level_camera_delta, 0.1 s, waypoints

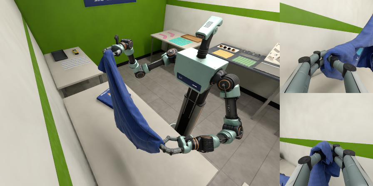R -190 323 694, -40 -9 -91, -91 0 40, 0, tips 0 -4 146, 12 7 147, -12 6 147. L 115 641 312, -100 -4 -7, -7 -1 100, 0, tips 0 7 147, 12 -6 148, -12 -6 148. Base. Camera 1895, 0 67 75, 100 0 0

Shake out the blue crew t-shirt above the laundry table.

R478563536497499501500t500532478i500474486m500475486 L515414470499502502500t500467479i500526485m500526485 B500500500
